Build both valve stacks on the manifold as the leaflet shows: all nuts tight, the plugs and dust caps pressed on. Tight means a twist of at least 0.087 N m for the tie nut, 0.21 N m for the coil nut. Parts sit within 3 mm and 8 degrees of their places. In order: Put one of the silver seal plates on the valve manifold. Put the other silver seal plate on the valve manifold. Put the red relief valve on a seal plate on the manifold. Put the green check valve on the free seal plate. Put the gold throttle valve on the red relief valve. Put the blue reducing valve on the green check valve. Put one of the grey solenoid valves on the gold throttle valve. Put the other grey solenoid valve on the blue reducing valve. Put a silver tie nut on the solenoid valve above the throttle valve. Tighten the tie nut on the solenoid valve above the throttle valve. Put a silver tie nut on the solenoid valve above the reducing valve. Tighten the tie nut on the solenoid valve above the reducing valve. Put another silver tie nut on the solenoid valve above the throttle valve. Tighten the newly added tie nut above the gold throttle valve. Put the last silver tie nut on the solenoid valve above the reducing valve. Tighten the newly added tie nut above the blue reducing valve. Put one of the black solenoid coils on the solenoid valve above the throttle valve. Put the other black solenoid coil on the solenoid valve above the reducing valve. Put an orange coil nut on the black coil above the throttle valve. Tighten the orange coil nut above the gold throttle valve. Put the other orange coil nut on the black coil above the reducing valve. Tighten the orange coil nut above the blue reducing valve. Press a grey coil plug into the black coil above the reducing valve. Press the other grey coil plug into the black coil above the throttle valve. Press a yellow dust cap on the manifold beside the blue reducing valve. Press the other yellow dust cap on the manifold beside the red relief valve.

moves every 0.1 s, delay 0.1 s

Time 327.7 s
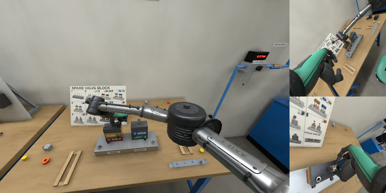C532 R465608353500600500567500574000t517536606i521557608m507544563r490542557l478541551e525552298 L411538278500600500460500408012t517472606i517433608m506456574r490460566l479461559e375559217

R500499499500483500500t500499500i502500500
R501500500499460500500t500498500i502501500e545495517
R502501501499447500500t500497500i501502499
R501500500499443500500t500495501i501505499m500500502r500500502l500499501
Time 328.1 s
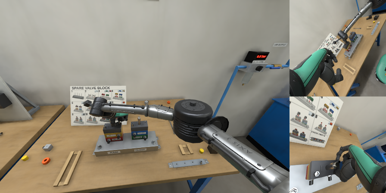C532 R465608353501600500537500593001t517534606i523558609m507543564r490541558l478541551e533551301 L411538278500600500460500408012t517472606i517433608m506456574r490460566l479461559e375559217

R501500500499442501500t500493502i498508500m500500505l501498503e553495508
R500500501499443501500t500498501i496503500m499501510r500499508l501498508
R500500502500446501500t500505500i495495500
R500500502500450501500t500506499i497495500e524497500
